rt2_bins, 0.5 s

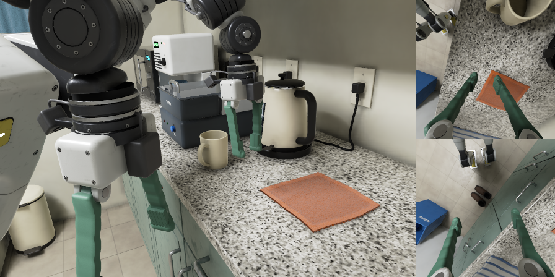R 433 20 1044, 0 0 -100, 0 100 0, 124. L 466 435 1018, 8 -7 -99, 50 87 -2, 40. Camera 624 -206 1289, -35 87 -35, 94 35 -5

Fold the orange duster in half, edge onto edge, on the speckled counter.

0 128 128 128 128 128 128 0 180 107 95 126 117 79 173
